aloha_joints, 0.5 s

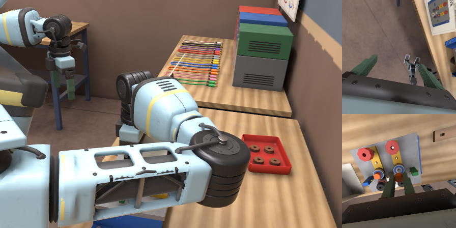R joints 105 22 -85 109 85 -95 135, 418 -43 159, 0 0 -100, -75 -66 0, 21. L joints 115 75 -86 118 -87 95 -137, 412 381 208, 0 0 -100, 0 -100 0, 110. Torso joints 444. Base. Camera 29 -636 654, 58 68 -45, 78 -62 6
[2.000, 1.311, -1.501, 2.051, -1.510, 1.662, -2.398, 1.00, 1.840, 0.377, -1.476, 1.895, 1.486, -1.656, 2.354, 0.19, 0.444, 0.000, 0.000, 0.000]

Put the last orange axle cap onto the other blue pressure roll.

[2.000, 1.311, -1.501, 2.051, -1.510, 1.662, -2.398, 1.00, 1.789, 0.378, -1.515, 1.893, 1.414, -1.618, 2.353, 0.00, 0.444, 0.000, 0.000, 0.000]
